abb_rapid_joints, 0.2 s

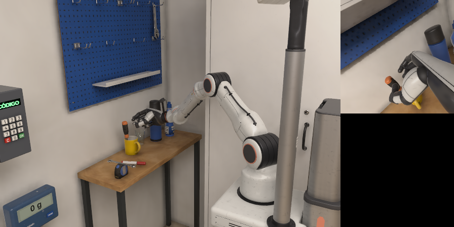R joints 31 50 78 106 45 -72, 887 -254 198, 68 64 -36, 70 -72 6, 27, tips 23 32 155, 23 101 157, 9 62 105, -14 57 94, -30 56 84. Torso joints 505. Camera -260 1112 762, 52 -81 -28, -84 -54 -2
MoveAbsJ [30.6,49.9,78.4,105.7,45.2,-71.5], vmax, fine, tool0;
g_MoveTo 27.5;
Set_thumb [23.0,32.4,154.7];
Set_index [23.2,100.7,156.6];
Set_middle [8.8,61.7,105.4];
Set_ring [-13.8,57.1,94.0];
Set_little [-30.1,55.6,84.5];
Set_torso [505.0];

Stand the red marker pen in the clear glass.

MoveAbsJ [30.9,46.8,82.1,103.6,43.1,-70.4], vmax, fine, tool0;
g_MoveTo 18.6;
Set_thumb [24.0,39.4,154.7];
Set_index [24.3,95.7,156.6];
Set_middle [8.8,61.7,105.5];
Set_little [-29.8,55.7,83.8];
